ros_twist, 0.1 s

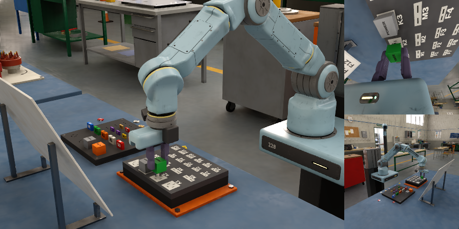R 680 43 86, 1 0 -100, -100 -1 -1, 27. Base. Camera 1204 792 537, -56 -75 -35, -80 60 -2

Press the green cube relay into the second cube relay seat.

twist: {linear: {x: 0.001, y: 0.000, z: -0.019}, angular: {x: -0.08, y: 0.09, z: 0.00}}
gripper: {position: 0.000}
cmd_vel: {linear: {x: 0.000, y: 0.000}, angular: {z: 0.00}}
